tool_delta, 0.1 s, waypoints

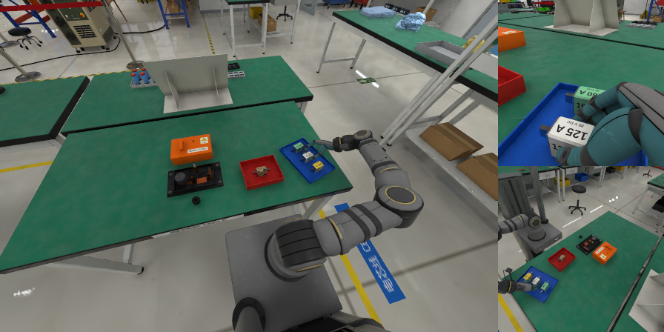R 270 592 483, -61 71 -35, -50 0 87, 26, tips 13 19 105, 18 57 106, 3 57 106. Base. Head -14 54. Camera 622, 0 81 58, 100 0 0

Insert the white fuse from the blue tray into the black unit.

R500500500501500499485t499500500i500495500m500501500 B500501500 E500500
